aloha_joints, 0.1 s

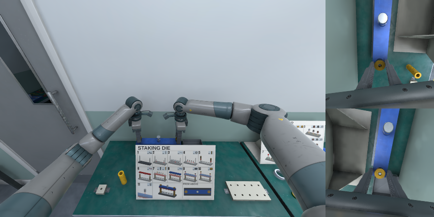R joints 85 25 -95 88 -94 83 -26, 653 -105 979, 0 0 -100, 100 0 0, 46. L joints 57 20 -47 89 55 -116 149, 658 150 981, -1 1 -100, -98 -18 0, 34. Torso joints 804. Base. Camera 146 -1 1550, 84 -1 -55, -1 -100 0
[0.997, 0.350, -0.817, 1.550, 0.952, -2.022, 2.601, 0.26, 1.492, 0.433, -1.660, 1.542, -1.646, 1.447, -0.450, 0.36, 0.804, 0.000, 0.000, 0.000]

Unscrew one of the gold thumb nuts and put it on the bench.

[0.998, 0.349, -0.817, 1.548, 0.952, -2.022, 2.600, 0.40, 1.492, 0.433, -1.660, 1.541, -1.646, 1.447, -0.450, 0.36, 0.804, 0.000, 0.000, 0.000]
